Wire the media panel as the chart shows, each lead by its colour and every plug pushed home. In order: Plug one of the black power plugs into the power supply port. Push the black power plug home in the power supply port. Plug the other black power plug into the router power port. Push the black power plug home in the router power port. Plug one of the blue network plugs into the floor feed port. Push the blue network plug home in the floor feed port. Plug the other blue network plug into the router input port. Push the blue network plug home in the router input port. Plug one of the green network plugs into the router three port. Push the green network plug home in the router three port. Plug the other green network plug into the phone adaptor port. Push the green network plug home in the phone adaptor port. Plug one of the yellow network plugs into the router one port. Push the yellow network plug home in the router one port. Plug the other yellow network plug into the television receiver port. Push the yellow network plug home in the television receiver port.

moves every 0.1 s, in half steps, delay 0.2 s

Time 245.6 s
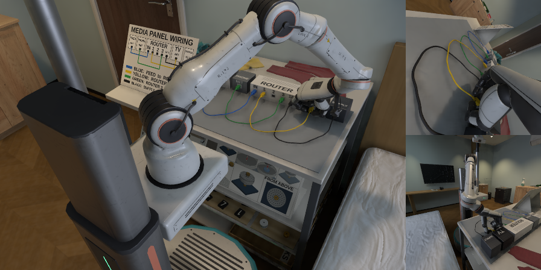C540 R590688499518593533419495558007t525546655i525587657m509562603r486558589l469556581e533565432

Rt499503500i500497500r500499504l501499503
R497496497t500505500i501495500
Ri501495500
Rt500504500i501494500
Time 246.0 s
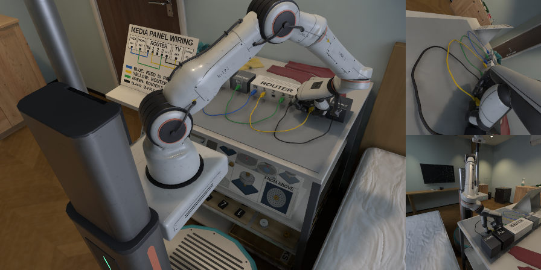C540 R590688499518593533419495558003t524549655i525585657m509562605r486557593l470555584e533565432

Ri500495500
Rt499503499i500494499
Rt500499499i500499499
Rt501505497i501494497m500500498r500500498l500501498
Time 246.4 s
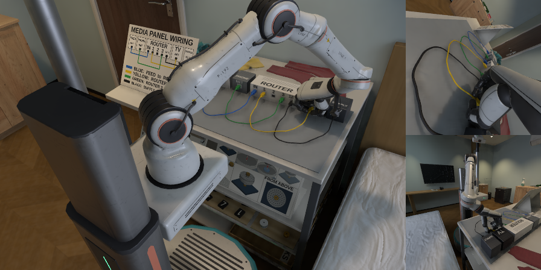C540 R590688498518593533419495558000t524552655i526580657m509562605r486557594l470555585e533565432

Rt501511495i502489494m500500495r500500496l501500496
Rt502515493i503486492r500500496l501501496
R501498501t502515492i503485491m500500495r500500496l501501496
R502498504t502517491i503484490m500500496r500500496l501501496
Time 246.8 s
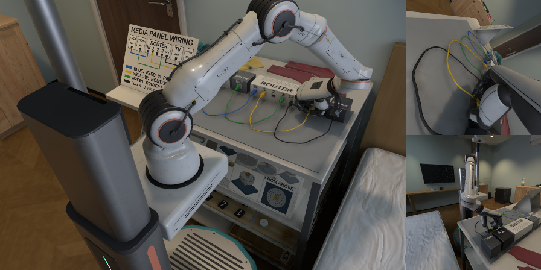C540 R590688498518593533419495558000t525554653i527577656m509562600r486557590l470556581e533565432

R503496506t501515493i502486492m500500496r500501496
R506496508t502516492i503484491m500500496r500501496l500501497
R508496510t502518491i503482490m500500496r500501496l500501497
R511496512m500500496r499501496l500501497
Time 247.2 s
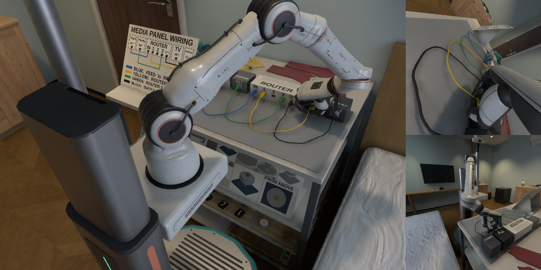C540 R590688499517593533418495558000t525555653i526576655m509562595r486558585l470557577e533565432

R508496512499502499500m500501496r499501497l500501497
R506496511r499501497
R508496512m500502498r500502498l500501498
R511496515
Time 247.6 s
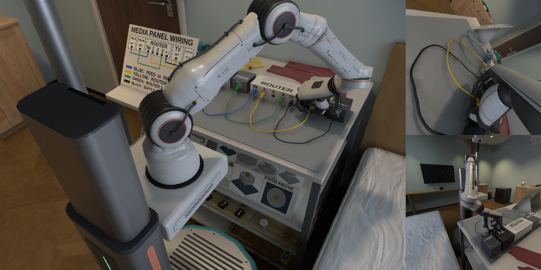C540 R591688500518593532419496558000t526555653i529576655m509563590r486559580l469559573e533566433

hold
Rr499502499
hold
R506496511500500500500
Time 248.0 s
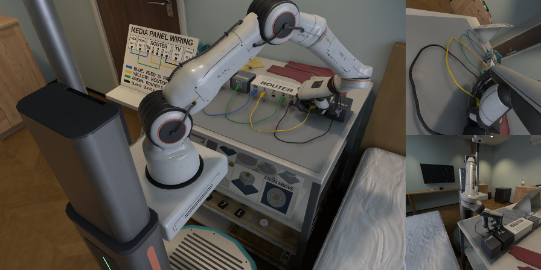C540 R591688500518593532419496558000t526555653i529576655m509564589r486560579l469559572e533566433

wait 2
R506496508
R502496504
R500494503
R497494500
R496496496
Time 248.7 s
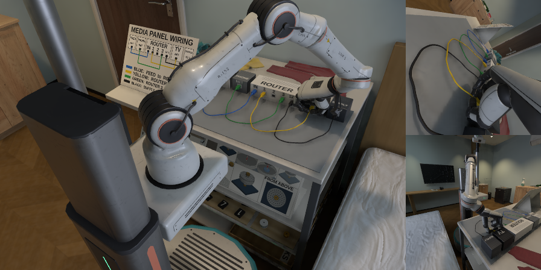C540 R591688500519593533419496558000t526555653i529576656m509564589r485561579l469559572e533565433

R494496495
R494496495
Rt502519490i502482489
hold
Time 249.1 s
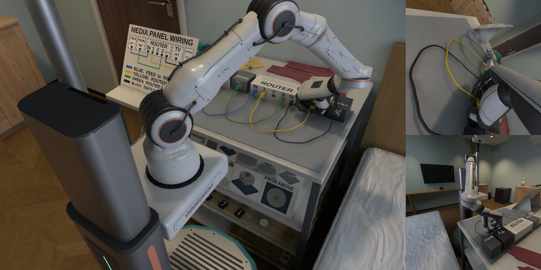C540 R591688500519593532419496559000t525555654i529576656m509564589r485561579l469559572e533565433

hold
hold
Rt503519491i504482490
R499496499t502506507i500496507m500500503r500499502l501499502
Rt499469524i494537524m500499506r500498505l501498505
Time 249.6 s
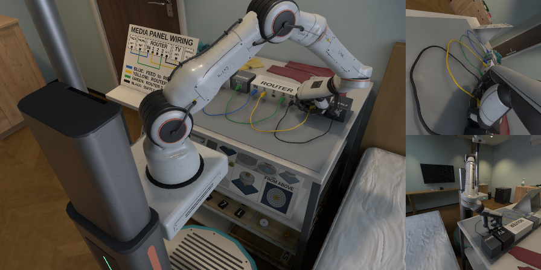C540 R590688499518593532419496558000t524555654i526576656m509564589r485561579l469559572e533565433

Rt493442521i495565519m500496511r500497511l501497510
R499498501t497437510i496561507m500498511r500498507l501498506
R497492500t499460497i501531496m500500509
R494484497i501512496r500500503l500500502
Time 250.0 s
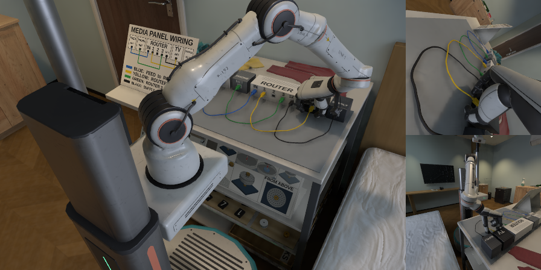C540 R590688499518593532419496558077t520501679i520637679m509561600r486558589l469556581e533565433

R491478495i501512496
R493472493t503496499i500514495r500500503l501500503
R492468490t500495499i500517494r500500502l501500502
R494466489501502501500i498518494r500499502l501500502
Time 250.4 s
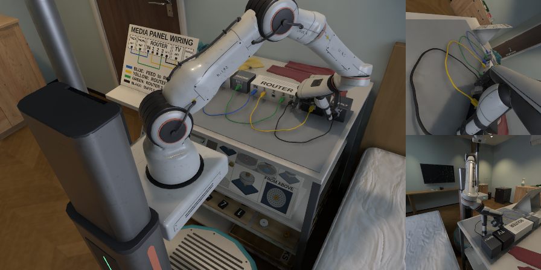C540 R590685498519593532419496558092t522487676i523638679m509562605r486558592l469556583e531562432

R495466485t498495498i497520492
R498464482502506504500i496518493
R492466474499508504500t499499500i498502499
R491462465497508503500t500501501i500493503
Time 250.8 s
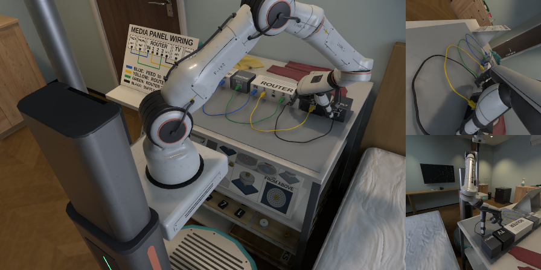C540 R589679496519593532420497559104t522483675i522656673m509562605r486557594l470556585e528557429

R491460459497508503500t500502501i500491504
R491462457497510503500
R491466457496512504500i500497501
R493468454496512504500
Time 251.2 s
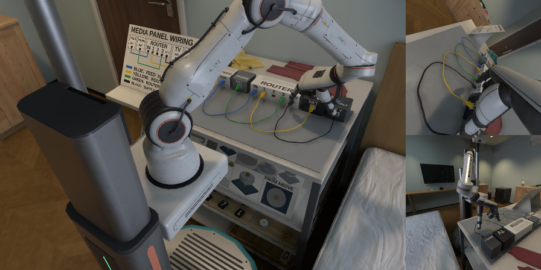C540 R587670487520594528425496565100t521484675i521649676m509562605r486557594l470556585e523550424

R495468452496512504500
R496470451496512504500
R497472449496512504500
R499476448496514504500
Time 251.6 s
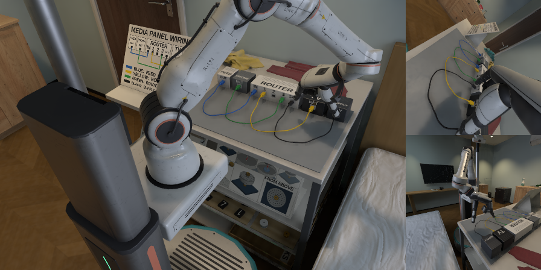C540 R587664478520595525430496572098t521484675i521645677m509562605r486557594l470556585e518544419

R497478449496514504500
R496478453497512503500
R496480456497508503500
R498484463497506503500
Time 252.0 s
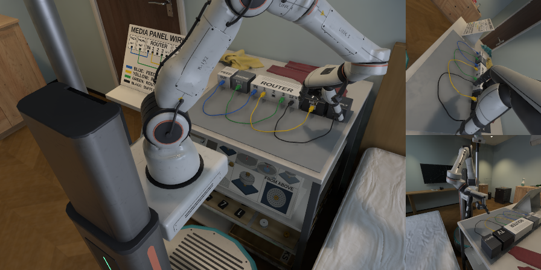C540 R586659467519596521438495579098t521484675i521645677m509562605r486557594l470556585e514540414

R499492475497506503500
R499496489
hold
R499498499
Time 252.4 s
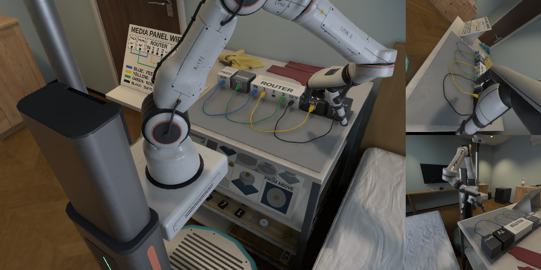C540 R586656460518597519442495582098t521484675i521645677m509562605r486557594l470556585e512539412

hold
hold
hold
hold
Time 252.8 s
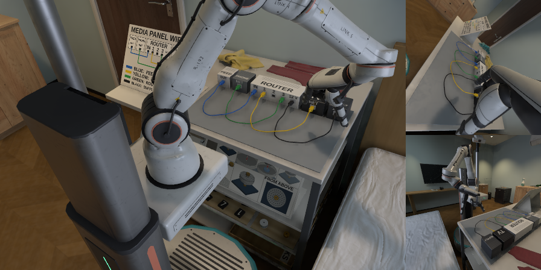C540 R586656460518597518442495582098t521484675i521645677m509562605r486557594l470556585e512539412

hold
hold
hold
hold
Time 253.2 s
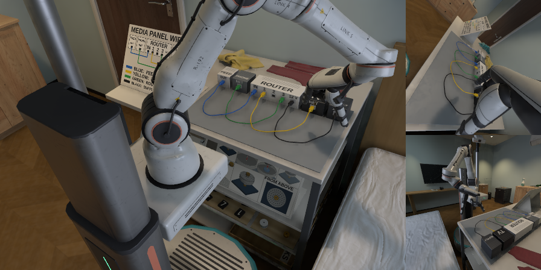C540 R586656460518597518442496582098t521484675i521645677m509562605r486557594l470556585e512539412

done
